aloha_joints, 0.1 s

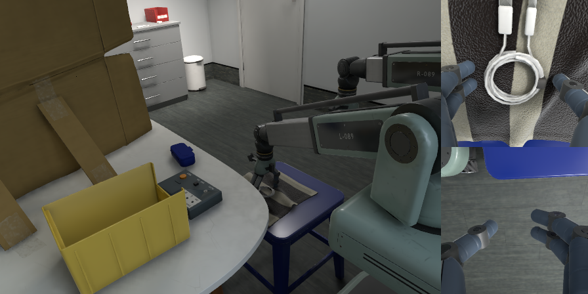R joints 14 80 49 0 -80 -15, 496 -285 661, 0 0 -100, 100 1 0, 39, tips 0 -29 145, 12 27 146, -12 27 146. L joints -19 66 255 0 -66 109, 634 -28 469, 0 0 -100, 0 -100 0, 92, tips 0 55 146, 12 -54 147, -12 -54 147. Torso joints 478. Camera -89 664 1210, 72 -50 -48, -61 -79 -8
[-0.328, 1.153, 0.255, -0.003, -1.152, 1.900, 0.73, 0.000, 0.055, 0.146, 0.012, -0.054, 0.147, -0.012, -0.054, 0.147, 0.252, 1.395, 0.049, 0.002, -1.399, -0.259, 0.31, 0.000, -0.029, 0.145, 0.012, 0.027, 0.146, -0.012, 0.027, 0.146, 0.478]

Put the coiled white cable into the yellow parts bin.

[-0.326, 1.155, 0.253, -0.001, -1.154, 1.897, 0.63, 0.000, 0.046, 0.146, 0.012, -0.046, 0.147, -0.012, -0.046, 0.147, 0.252, 1.395, 0.049, 0.002, -1.399, -0.259, 0.31, 0.000, -0.028, 0.145, 0.012, 0.028, 0.146, -0.012, 0.028, 0.146, 0.478]
